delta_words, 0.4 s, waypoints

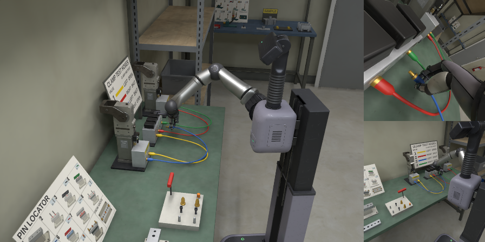R -46 994 1750, -3 100 1, 21 0 98, 9, tips 13 27 105, 20 50 106, 4 48 105, -8 36 47. Base. Camera 1893, 0 48 88, 100 -1 0

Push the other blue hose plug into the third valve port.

R left 31 down 2 away 4 cw 1 tipleft 1 close 9t503524490i498487495m500490495r500500500 B500500500
